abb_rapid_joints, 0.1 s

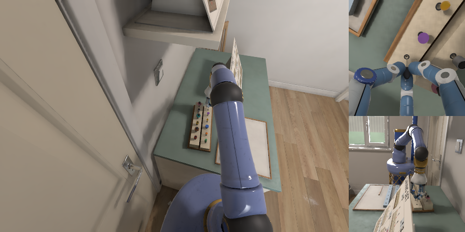R joints -23 62 -22 59 21 63 -93, 655 134 89, 0 -1 -100, -9 100 -1, 6, tips 0 -11 147, 9 6 147, -9 5 147. Torso joints 587. Base. Camera 11 172 782, 57 17 -80, 28 -96 0
MoveAbsJ [-23.0,61.6,-21.6,58.9,21.0,63.3,-92.9], vmax, fine, tool0;
g_MoveTo 5.5;
Set_thumb [0.0,-11.0,146.6];
Set_index [9.5,5.6,146.8];
Set_middle [-8.8,5.2,146.5];
Set_torso [586.7];
Set_base [0.0,0.0,0.0];

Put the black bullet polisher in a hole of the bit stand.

MoveAbsJ [-22.9,61.9,-21.4,59.2,21.1,62.4,-93.0], vmax, fine, tool0;
g_MoveTo 0.0;
Set_thumb [0.0,-5.5,143.9];
Set_index [1.8,2.2,142.8];
Set_middle [-2.4,0.5,142.6];
